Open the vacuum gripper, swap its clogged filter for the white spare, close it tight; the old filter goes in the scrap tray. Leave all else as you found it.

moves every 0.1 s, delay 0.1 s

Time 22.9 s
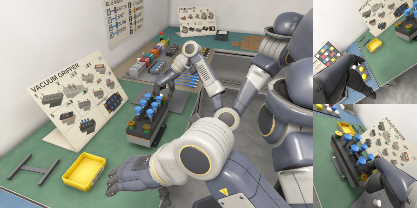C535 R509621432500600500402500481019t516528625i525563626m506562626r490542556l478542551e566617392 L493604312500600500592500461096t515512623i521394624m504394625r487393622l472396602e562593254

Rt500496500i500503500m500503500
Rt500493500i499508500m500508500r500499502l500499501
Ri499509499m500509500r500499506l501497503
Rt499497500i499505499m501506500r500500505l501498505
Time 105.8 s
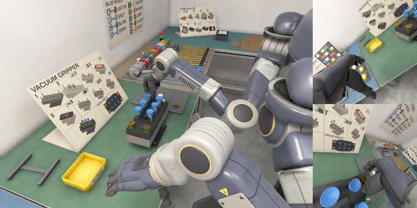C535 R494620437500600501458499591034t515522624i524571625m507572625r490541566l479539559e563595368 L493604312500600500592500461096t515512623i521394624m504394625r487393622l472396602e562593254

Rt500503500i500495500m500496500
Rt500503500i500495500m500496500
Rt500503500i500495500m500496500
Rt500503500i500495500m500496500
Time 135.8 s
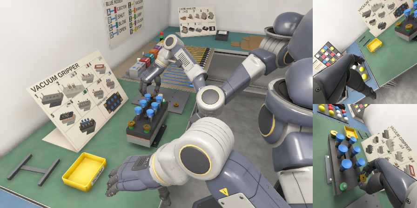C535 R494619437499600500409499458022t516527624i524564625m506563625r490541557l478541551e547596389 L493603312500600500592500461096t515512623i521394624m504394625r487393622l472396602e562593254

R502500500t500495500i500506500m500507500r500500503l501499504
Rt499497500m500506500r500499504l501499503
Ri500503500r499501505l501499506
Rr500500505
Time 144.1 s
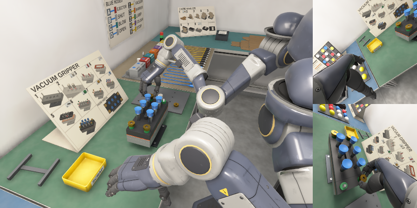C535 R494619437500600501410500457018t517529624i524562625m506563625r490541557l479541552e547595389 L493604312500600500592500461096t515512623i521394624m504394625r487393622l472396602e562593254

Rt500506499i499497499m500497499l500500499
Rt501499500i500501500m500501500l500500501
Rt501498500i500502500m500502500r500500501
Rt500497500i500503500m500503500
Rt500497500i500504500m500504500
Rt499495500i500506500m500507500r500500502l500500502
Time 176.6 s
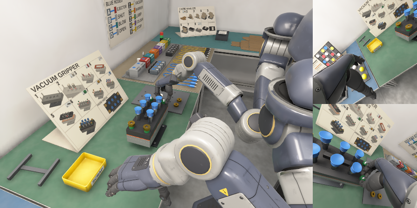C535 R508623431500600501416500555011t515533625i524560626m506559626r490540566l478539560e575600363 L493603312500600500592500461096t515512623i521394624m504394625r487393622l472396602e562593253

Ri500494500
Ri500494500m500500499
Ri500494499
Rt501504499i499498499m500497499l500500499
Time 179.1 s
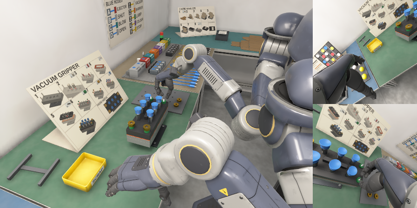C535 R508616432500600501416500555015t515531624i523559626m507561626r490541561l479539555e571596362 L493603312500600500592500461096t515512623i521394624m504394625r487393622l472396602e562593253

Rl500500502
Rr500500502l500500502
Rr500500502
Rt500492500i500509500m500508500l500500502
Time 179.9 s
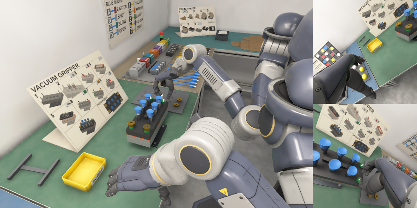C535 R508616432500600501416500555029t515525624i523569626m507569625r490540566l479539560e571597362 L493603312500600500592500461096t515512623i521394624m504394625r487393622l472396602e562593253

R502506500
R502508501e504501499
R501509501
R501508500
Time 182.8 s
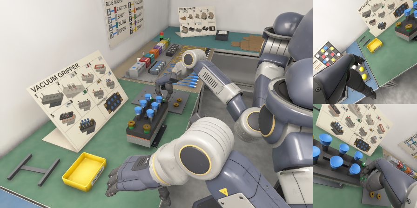C535 R508620431500600501416500555005t515534624i524552625m506555625r490541561l479539556e574599362 L493604312500600500592500461096t515512623i521394624m504394625r487393622l472396602e562593254

R501491501
R501491500
R501492500
hold
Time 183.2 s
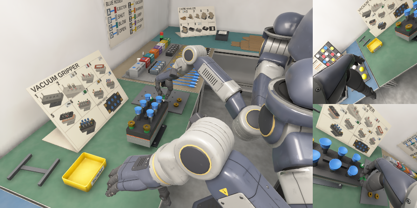C535 R508616431500600501416500555005t515534624i524552625m506555625r490541561l479539556e572597362 L493603312500600500592500461096t515512623i521394624m504394625r487393622l472396602e562593254

R502498501
hold
hold
R504499505500499500500
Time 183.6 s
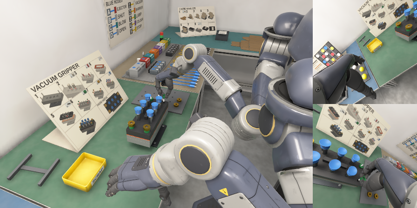C535 R508615432500600501416500555005t515534624i524552625m506555625r490541561l479539556e571596362 L493603312500600500592500461096t515512623i521394624m504394625r487393622l472396602e562593254

R506497510500498500500
R507496512500498500500t502504499r500500499l500501499
R508497514500497500500
R511501519500497500500e487498508
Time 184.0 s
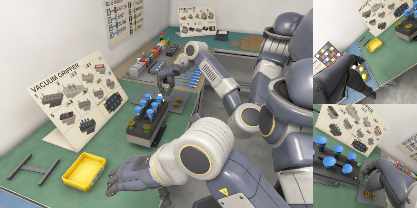C535 R510614436500600501415500552005t515534624i524552625m506555625r490541561l479540555e569596364 L493603312500600500592500461096t515512623i521394624m504394625r487393622l472396602e562593254

R515506525499497500500
R516508527499496501500
R515508528500496501500
R515508528500497500500
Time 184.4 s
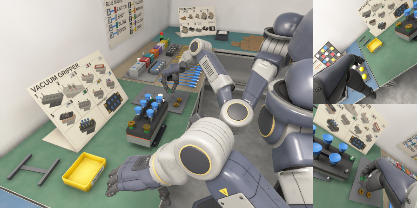C535 R516617446500600500412500547005t515534624i524552625m506555625r490541560l479540555e562596369 L493603312500600500592500461096t515512623i521394624m504394625r487393622l472396602e562593253

R516508528500497500500
R515507528500496500500e483501523
R515507528500496500500
R516507527500497500500
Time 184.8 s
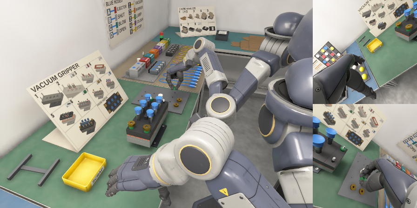C535 R522620459500600500409500543005t515534624i524552625m506555625r490541560l479540555e554598380 L493603312500600500592500461096t515512623i521394624m504394625r487393622l472396602e562593254

R516508526500497500500
R512511522500497500500
R509514517e496505515
R509516515500499500500
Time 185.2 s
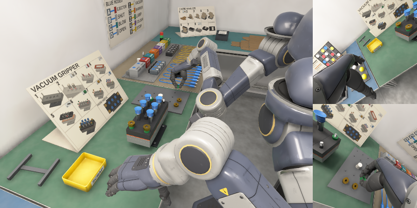C535 R528625469500600500408500538005t515534624i524552625m506555625r490541560l479540555e549600392 L493603312500600500592500461096t515512623i521394624m504394625r487393622l472396602e562593254

R509517515501498500500
R508517515
R508516514500498501500
R508516514
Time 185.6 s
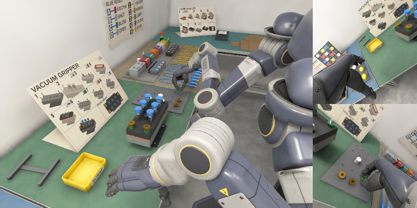C535 R531633475500600501407500536005t515534624i524552625m506555625r490541560l479540555e549603397 L493603312500600500592500461096t515512623i521394624m504394625r487393622l472396602e562593254

R509516515500498500500e499504514
R508516515500498500500
R508516514
R506514509500499500500
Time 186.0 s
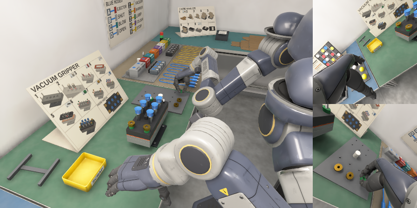C535 R534640482500600500406500533005t515534624i524552625m506555625r490541560l479540555e549606404 L493603312500600500592500461096t515512623i521394624m504394625r487393622l472396602e562593254

R503511503
R501509500
R501508500
R501507500
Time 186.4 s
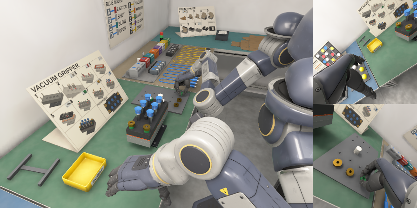C535 R535645483500600500405500533005t515534624i524552625m506555625r490541560l479540555e551608405 L493603312500600500592500461096t515512623i521394624m504394625r487393622l472396602e562593254

R501505500
R501504500
R501504500
hold
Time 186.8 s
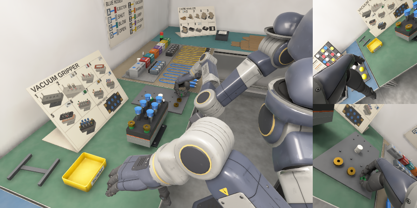C535 R535647483500600500405500533005t515534624i524552625m506555625r490541560l479540555e552609405 L493603312500600500592500461096t515512623i521394624m504394625r487393622l472396602e562593254

hold
hold
Rt500503500i500499500m500499500
Rt501500500i500499500m500499500
Rt500498500i500501500m500502500
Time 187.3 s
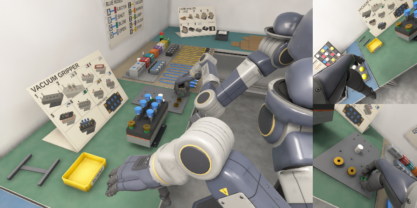C535 R535648483500600500405500533005t515534624i524553626m506555625r490541560l479540555e552609405 L493603312500600500592500461096t515512623i521394624m504394625r487393622l472396602e562593254

Rt500497500i500503500m500503500
Rt500496500i500504500m500505500
Rt500493500i500512500m500509500r500500501l500500501
Rt500491500i500515500m500512500r500499503l500499503
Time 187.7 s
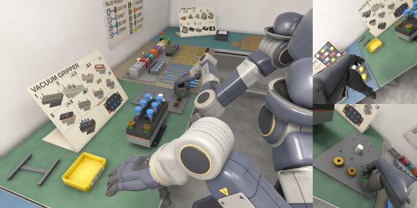C535 R535648483500600500405500533013t515530625i524556626m506560625r490541560l479540555e552609405 L493603312500600500592500461096t515512623i521394624m504394625r487393622l472396602e562593254

Rt500494500r500499504l500499504
Rr500499504
Ri499502500
Rl500500501
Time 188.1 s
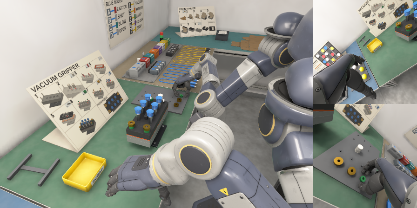C535 R535648483500600500405500533032t515523624i524570626m507570625r490540565l479539559e552609405 L493603312500600500592500461096t515512623i521394624m504394625r487393622l472396602e562593254

hold
Rr500500501
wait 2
R502494500t500501500i500499500m500499500
R502488500e494494502
R501486500t500501500
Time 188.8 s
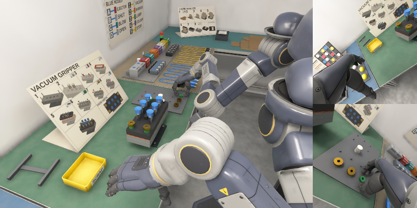C535 R535646483500600500405500533032t515523624i523570626m507570625r490540566l479539559e552609405 L493603312500600500592500461096t515512623i521394624m504394625r487393622l472396602e562593254

R500485499
R494481491
R488477483
R485476479
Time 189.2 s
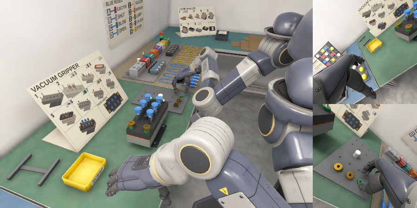C535 R533638480500600500405500533031t515524624i523569626m506569625r490540566l479539559e550606404 L493603312500600500592500461096t515512623i521394624m504394625r487393622l472396602e562593254

R486476478e497488480
R486476479
R486476479
R486477479
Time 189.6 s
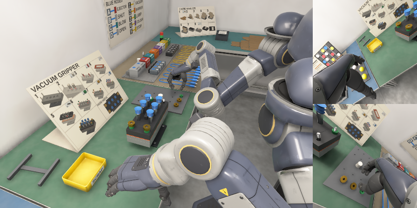C535 R526628471500600501406500533031t515524624i523569626m506569625r490540566l479539559e549602396 L493604312500600500592500461096t515512623i521394624m504394625r487393622l472396602e562593254

R484478479
R482482480e501489482
R480487480
R479490479
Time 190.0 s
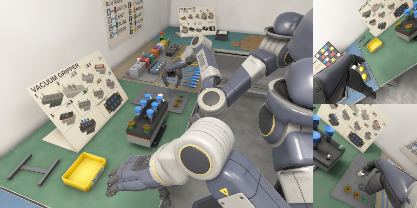C535 R518619461500600500405500533031t515524624i523569626m507569625r490540566l479539559e549597388 L493603312500600500592500461096t515512623i521394624m504394625r487393622l472396602e562593254

R479490479
R479490479
R479490480e505492485
R479490480
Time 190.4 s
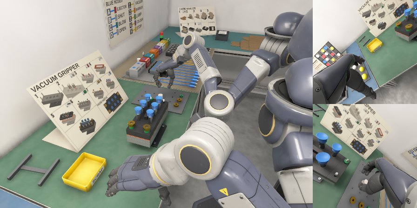C535 R508615451500600500405500533031t515524624i523569626m507569625r490540566l479539559e552595381 L493603312500600500592500461096t515512623i521394624m504394625r487393622l472396602e562593254

R480491480
R485497484
R489502487
R490504488
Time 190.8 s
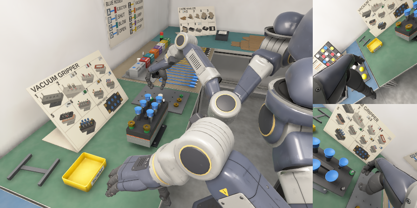C535 R500612443500600500405500533031t515524624i523569626m507569625r490540566l479539559e554593376 L493604312500600500592500461096t515512623i521394624m504394625r487393622l472396602e562593254

R490505488
R490505488e506500493
R491504489
R495502494
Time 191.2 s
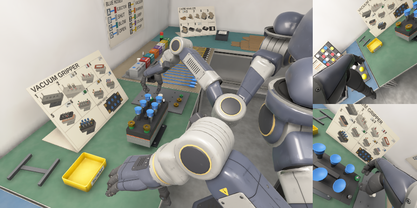C535 R495615438500600500405500533031t515524624i523569626m507569625r490540566l479539559e557593373 L493603312500600500592500461096t515512623i521394624m504394625r487393622l472396602e562593254

R500500498
hold
hold
hold
R501505501
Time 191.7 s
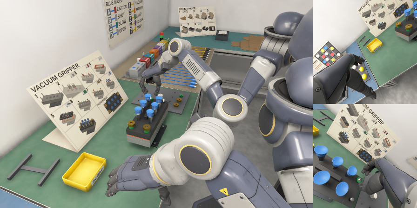C535 R494615437500600500405500533031t515524624i523569626m507569625r490540566l479539559e558594372 L493603312500600500592500461096t515512623i521394624m504394625r487393622l472396602e562593254

R501511501
R501513501
R502512501
R502509500
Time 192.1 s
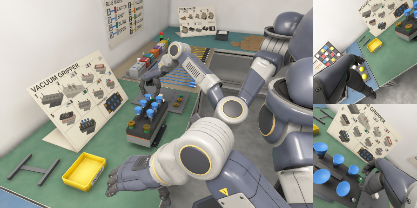C535 R494619437500600500405500533031t515524624i523569626m507569625r490540566l479539559e559596373 L493603312500600500592500461096t515512623i521394624m504394625r487393622l472396602e562593254

R501506500
R501505500
R501504500
hold
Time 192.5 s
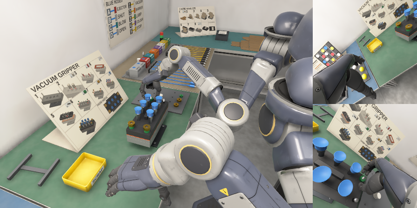C535 R494622437500600500405500533031t515524624i523569626m507569625r490540566l479539559e561598373 L493603312500600500592500461096t515512623i521394624m504394625r487393622l472396602e562593254

hold
Rt500504500i500495500m500496500
Rt500505500i500494500
Rt500505500i500494500m500496500
Rt500505500i500494500m500496500
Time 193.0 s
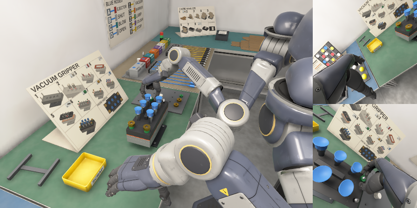C535 R494623437500600500405500533024t515527624i523565626m506566625r490540566l479539559e561598373 L493603312500600500592500461096t515512623i521394624m504394625r487393622l472396602e562593254

Rt500504500i500499500m500496501
Rt500504500m500495500
Rt500505500m500495500
R501501501t500505500m500494500
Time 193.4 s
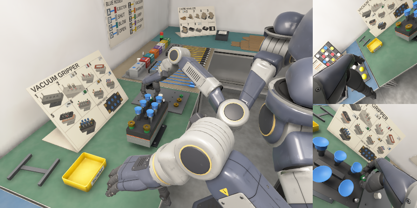C535 R494623437500600500405500533015t515532625i523562626m506562626r490540566l479539560e561598373 L493603312500600500592500461096t515512623i521394624m504394625r487393622l472396602e562593254

Rt499505500m500494500
Rt499502499i500498499m500499499
Rt500505498i500496499m500498498r500501499l500500499
R501500500t501509497i500494499m499495498r500500497l500500497
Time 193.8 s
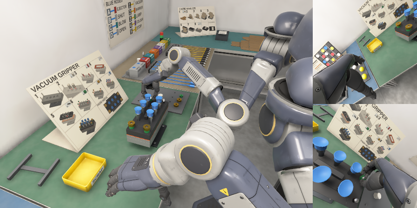C535 R494623437500600500405500533010t515535625i523562626m507558626r490540566l479539559e561598373 L493603312500600500592500461096t515512623i521394624m504394625r487393622l472396602e562593254

R501497500
R501493501r500500497l501500497
R501490501t500507498r500500497
R501490500r500500497l500501498e496493498
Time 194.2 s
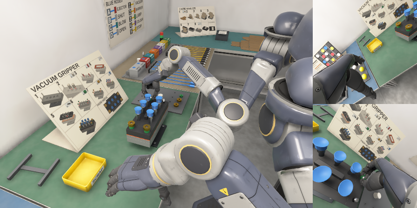C535 R494622437500600500405500533005t516537624i524558625m506556625r490540563l479539556e560598373 L493603312500600500592500461096t515512623i521394624m504394625r487393622l472396602e562593254

R501491501r500500497l500500498
R501492501
R501491501r500501498l500501498
R501492501
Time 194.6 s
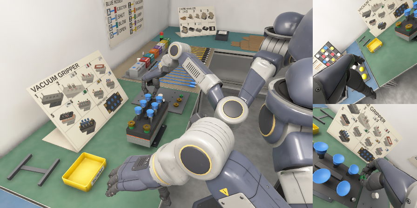C535 R494618437500600500405500533005t515537624i524558625m506556625r491540560l479540554e559595372 L493603312500600500592500461096t515512623i521394624m504394625r487393622l472396602e562593254

R501495501
Rr499501499
hold
hold
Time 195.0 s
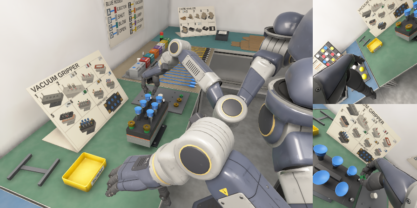C535 R494616437500600500405500533005t515537624i524558625m506556625r490541558l479541552e558594372 L493603312500600500592500461096t515512623i521394624m504394625r487393622l472396602e562593254

R503499504
R504497508
R505497510
R505497510
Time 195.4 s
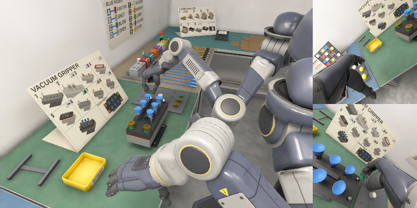C535 R495615439500600500405500533005t515537624i524558625m506556625r490542558l479541552e557594373 L493603312500600500592500461096t515512623i521394624m504394625r487393622l472396602e562593254

R505497511
R505498512
R508502518e492498509
R510506525
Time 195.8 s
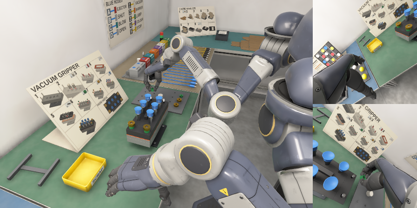C535 R496614444500600500405500532005t515537624i524558625m506556625r490542558l479541552e554594376 L493603312500600500592500461096t515512623i521394624m504394625r487393622l472396602e562593254

R510508529
R510508530
R511507530e488500519
R511507529
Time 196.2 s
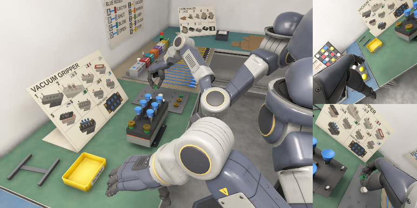C535 R500618457500600500405500533005t515538624i524558625m506556625r490542558l479541552e550594384 L493603312500600500592500461096t515512623i521394624m504394625r487393622l472396602e562593254

R511507528
R511508529t499506498r500501499
R511508530
R511508528e492499522
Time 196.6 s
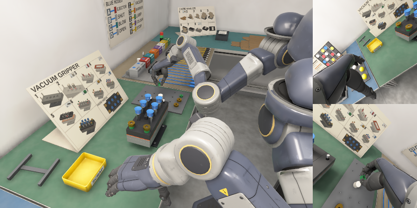C535 R505621469500600500405500533005t515538624i524558625m506556626r490542557l479541552e545595393 L493603312500600500592500461096t515512623i521394624m504394625r487393622l472396602e562593254

R509512523
R507515519
R507517518t500504499
R506517517t500503499i499499499m501497498r500500501l500500501
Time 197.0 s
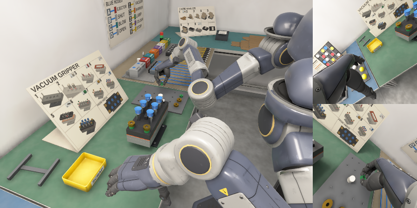C535 R508627479500600500405500532005t515538624i524558625m506556626r490542557l479541552e543596401 L493603312500600500592500461096t515512623i521394624m504394625r487393622l472396602e562593254

R506518517
R506518518r500499502
R506517518i500499500m500498499e500503513
R506517515
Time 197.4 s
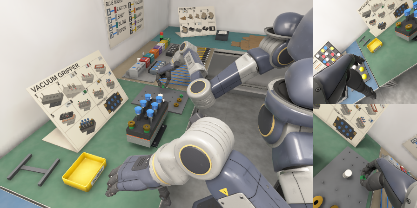C535 R510635487500600500405500533006t515537624i523558624m507557625r490542559l478541553e544599408 L493603312500600500592500461096t515512623i521394624m504394625r487393622l472396602e562593254

R504514509
R502511503
R501509501
R501510500
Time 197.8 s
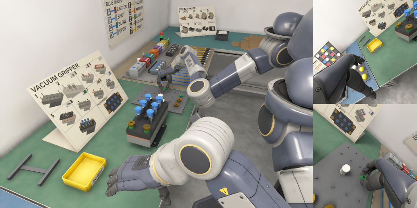C535 R511642491500600500405500533006t515537624i524558625m507557625r490541559l478541553e544601411 L493603312500600500592500461096t515512623i521394624m504394625r487393622l472396602e562593254

R501510500
R501509500
R501507500
R501505500
